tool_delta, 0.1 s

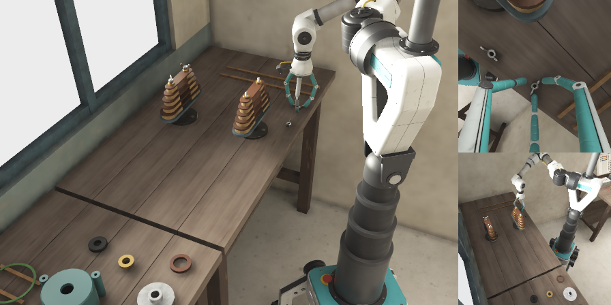R 232 1034 1549, 0 100 0, 25 0 97, 40, tips 0 -27 199, 22 13 200, -23 13 200. Base. Camera 1051, -2 63 78, 100 3 0

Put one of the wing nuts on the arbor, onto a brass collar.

R500500505500500500500i500500500m500500500
